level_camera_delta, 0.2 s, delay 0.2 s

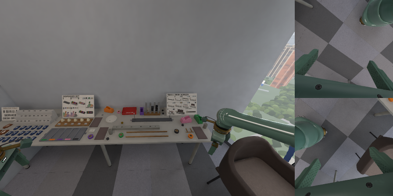R 373 517 349, 0 100 0, 60 1 80, 110. L -487 442 161, 0 100 -1, 44 -1 -90, 110. Base. Head -11 31. Camera 904, 0 51 86, 100 0 0

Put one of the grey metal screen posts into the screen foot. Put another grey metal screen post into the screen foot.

R588455525500468500500 L500500500 B500500500
